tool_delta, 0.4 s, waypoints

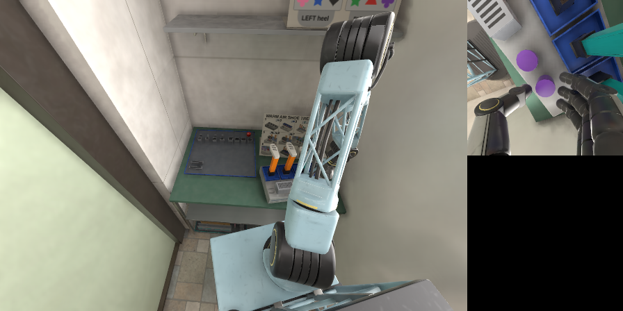R 465 817 492, -4 100 2, 47 0 88, 50, tips 0 -38 176, 30 35 178, 0 35 178, -30 35 178. Base. Camera 950, 0 77 64, 100 0 0

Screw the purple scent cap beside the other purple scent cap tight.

R500501509504500404499t500500500i500500500m500500500r500500500 B500500500
